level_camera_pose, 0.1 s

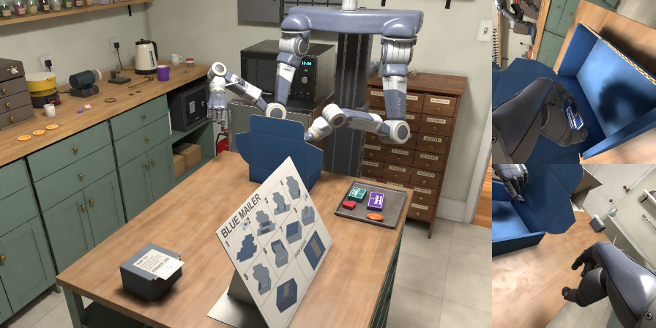R -106 637 1615, 1 99 -17, 6 -17 -98, 22, tips 15 21 125, 15 73 125, 6 43 74, -10 40 66, -21 39 60. L 167 721 1411, -20 88 -42, 89 -1 -45, 34, tips 15 -12 124, 15 -77 125, 6 -46 63, -10 -42 56, -22 -42 51. Base. Camera 1685, -1 45 89, 100 2 0
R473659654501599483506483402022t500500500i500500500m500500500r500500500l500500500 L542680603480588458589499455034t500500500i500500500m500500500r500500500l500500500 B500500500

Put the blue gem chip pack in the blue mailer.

R474659654501599483506483402022l499500500 L541691603479588458589500455019t501484498i502516497r500500501
